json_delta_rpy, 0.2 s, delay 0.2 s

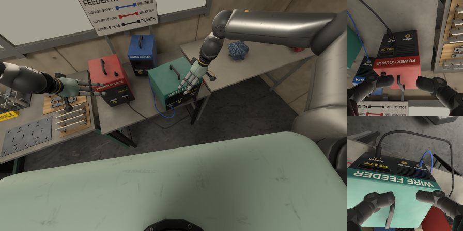R 568 -191 328, 10 17 -98, -64 77 7, 29, tips 0 -24 129, 23 102 129, 0 23 130, -23 100 132. L 533 372 388, 50 0 -87, 0 100 0, 30, tips 0 25 129, 23 -103 129, 0 -23 130, -23 -99 132. Base. Camera 117 -9 846, 44 -7 -90, -15 -99 0

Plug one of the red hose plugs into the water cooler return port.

{"right": {"position": {"x": -1.0, "y": 0.4, "z": -0.1}}, "left": {"position": {"x": -0.9, "y": 0.6, "z": 0.2}, "ring": {"ring_x": 0.0, "ring_y": -1.3, "ring_z": -0.1}}, "base": {"forward": 11.1, "left": -3.1, "turn_left": 0.3}}
